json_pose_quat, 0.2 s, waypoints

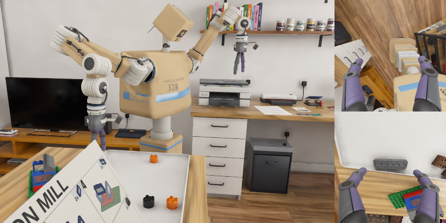R 82 -565 61, 0 0 -100, 48 -88 0, 111, tips 0 -64 146, 0 63 147. L 343 222 306, 0 0 -100, 0 -100 0, 126, tips 0 75 146, 0 -74 147. Base. Camera 731 -1225 437, -48 84 -24, 87 50 1
{"right": {"position": [0.082, -0.565, 0.061], "rotation": [0.001, -0.969, -0.246, -0.002], "gripper": 0.111, "thumb": [0.000, -0.064, 0.146], "index": [0.000, 0.063, 0.147]}, "left": {"position": [0.343, 0.222, 0.306], "rotation": [0.000, 1.000, 0.000, -0.001], "gripper": 0.126, "thumb": [0.000, 0.075, 0.146], "index": [0.000, -0.074, 0.147]}, "base": [0.000, 0.000, 0.000]}

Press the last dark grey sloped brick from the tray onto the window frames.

{"right": {"position": [0.083, -0.566, 0.028], "rotation": [0.000, -0.969, -0.246, -0.001], "thumb": [0.000, -0.065, 0.146], "index": [0.000, 0.064, 0.147]}, "base": [0.000, 0.000, 0.001]}
